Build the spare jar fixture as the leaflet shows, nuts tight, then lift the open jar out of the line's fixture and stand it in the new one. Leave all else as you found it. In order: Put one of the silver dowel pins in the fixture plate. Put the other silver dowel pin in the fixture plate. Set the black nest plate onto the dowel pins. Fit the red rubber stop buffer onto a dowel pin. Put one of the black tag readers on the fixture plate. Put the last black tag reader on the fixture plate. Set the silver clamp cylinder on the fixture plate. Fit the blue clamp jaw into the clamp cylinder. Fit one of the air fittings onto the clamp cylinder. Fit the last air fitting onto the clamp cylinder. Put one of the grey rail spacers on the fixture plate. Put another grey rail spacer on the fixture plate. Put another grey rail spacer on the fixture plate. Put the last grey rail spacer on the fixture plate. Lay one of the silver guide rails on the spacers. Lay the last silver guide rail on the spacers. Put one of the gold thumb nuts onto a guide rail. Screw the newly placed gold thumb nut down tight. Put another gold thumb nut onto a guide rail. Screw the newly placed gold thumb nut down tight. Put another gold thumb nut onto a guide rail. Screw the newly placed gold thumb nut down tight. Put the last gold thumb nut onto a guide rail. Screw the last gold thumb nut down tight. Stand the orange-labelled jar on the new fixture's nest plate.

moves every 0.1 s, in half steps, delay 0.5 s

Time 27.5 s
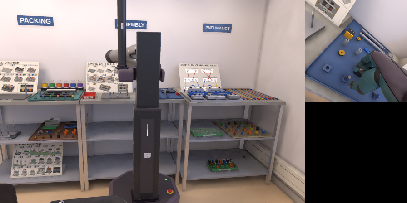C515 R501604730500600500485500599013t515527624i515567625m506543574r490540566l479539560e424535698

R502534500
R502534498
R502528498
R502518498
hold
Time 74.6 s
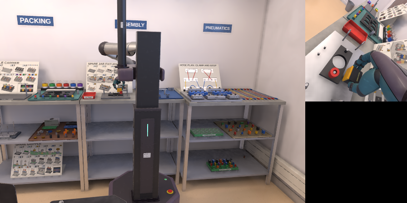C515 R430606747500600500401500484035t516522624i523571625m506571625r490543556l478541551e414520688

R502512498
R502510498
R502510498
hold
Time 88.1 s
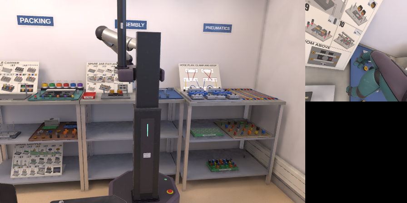C515 R461593767500600499534501594058t515511624i524583626m506583625r490540566l479539560e414493679

R663500574502552500500e573586592
R663500572502552500500e585588590
R665500572502552500500e601588591
R663500574500552498500e620580587
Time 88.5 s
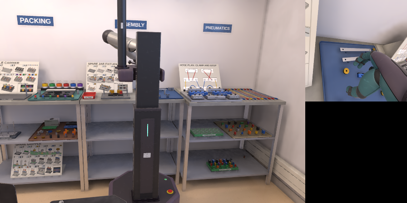C515 R486593780500600499559501581058t515511624i524583626m506583625r490540566l479539560e422501696

R663504574500552498500e637578582
R661512573502552500500e656576575
R650528566502548500500
R631548557502544500500
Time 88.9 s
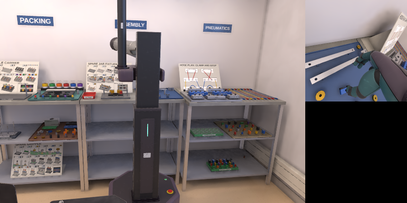C515 R512593792500600499579501561058t515511624i524583626m506583625r490540566l479539560e435514710

R595560539502532498500
R559560521502520498500
R527544508
R510524504
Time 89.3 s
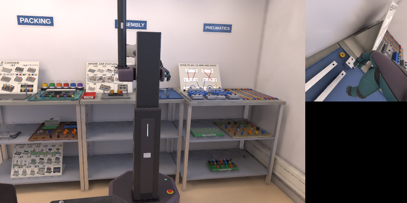C515 R537594804500600499593501536058t515511624i524583626m506583625r490540566l479539560e458526723

R502510500
hold
hold
hold
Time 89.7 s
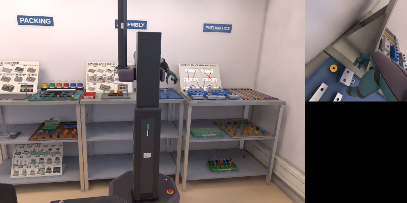C515 R550604809500600500597500523058t515511624i524583626m506583625r490540566l479539560e476534726

hold
hold
R498498498
hold
hold
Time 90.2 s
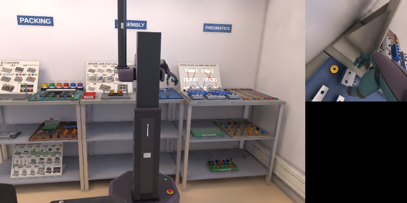C515 R550605810500600500597500522058t515511624i524583626m506583625r490540566l479539560e477535726

R498504498
R498512498
R498526498500498500500
R498536498
R499536496
R499530496
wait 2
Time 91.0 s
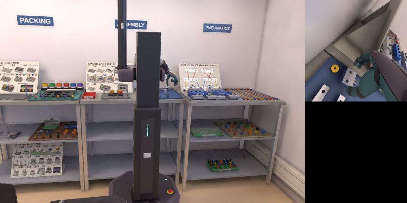C515 R549607810500600500597500523058t515511624i524583626m506583625r490540566l479539560e477536726

hold
R500500498t500505500i500495500m500495500
hold
R500500498t500505500i500495500m500495500
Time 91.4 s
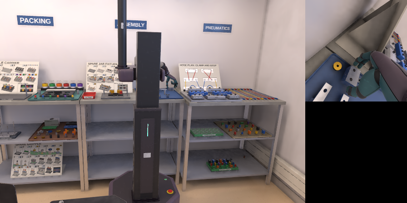C515 R549612810500600500597500523058t515511624i524583626m506583625r490540566l479539560e479539726

Rt500504500i500495500m500495500
Rt500504500i500495500m500495500
Rt500504500i500499500m500499500
Rt500506499i499497499m500497499l500500499
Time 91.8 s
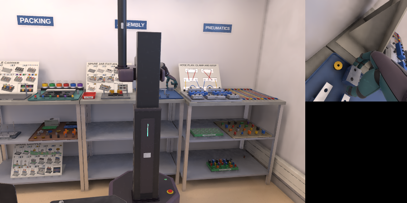C515 R549612810500600500597500523051t515514624i524580626m506580626r490540566l479539560e479539726

Rt501514498i499493499m500493498r500500497l500500498
Rt501520496i499489498m499490497l501500497
Rr500500497
Rt502520496i499488498m499489497r500500497l501501497
Rm500489497r500500497
Rr500500497l500500498
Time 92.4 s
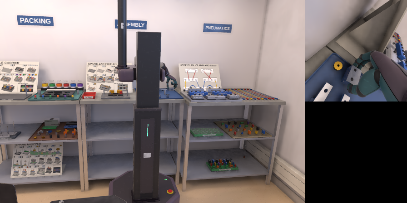C515 R549612810500600500597500523044t515517624i524577625m507577626r490540566l479539559e479539726

Ri499489498r500500497l500500498
hold
Rr500501498l500501498
hold
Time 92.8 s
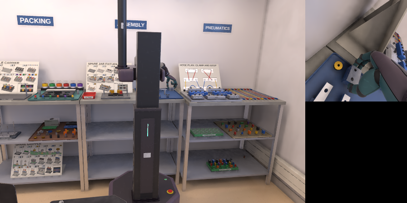C515 R549613810500600500597500523043t515518624i524576625m506576625r490540561l479539556e479539726

hold
R500482498r499501499l500501499
R498462498
R494424497e475466504
R485392494500496500500r500502499l500501499e455444503
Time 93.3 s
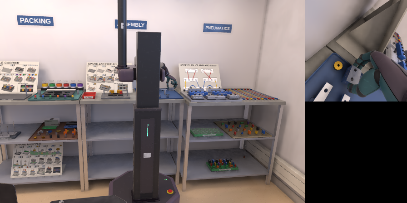C515 R549612810500600500597500523043t515518624i524576625m506576625r491541558l479540552e479539726

R452378486500474500500e412426494
R413386476500448502500e377406481
R374420464500426500500
R351452455500414500500
R340480451498410498500e387376444
